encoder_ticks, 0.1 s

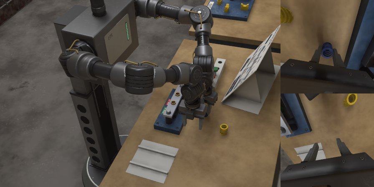R joints 104 16 -118 90 -66 14 -110, 561 -150 131, 0 1 -100, 100 8 0, 60. L joints 92 1 -119 78 -63 7 73, 543 50 31, 0 0 -100, -100 9 0, 35. Torso joints 796. Base. Camera 967 -1171 1304, -41 63 -66, 88 47 -10
3235,2228,707,3076,1302,2203,792,60,3095,2060,699,2940,1337,2132,2883,35,796,0,0,2048

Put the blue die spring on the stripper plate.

3235,2228,707,3076,1302,2203,793,60,3104,2063,705,2950,1330,2136,2889,0,796,0,0,2048
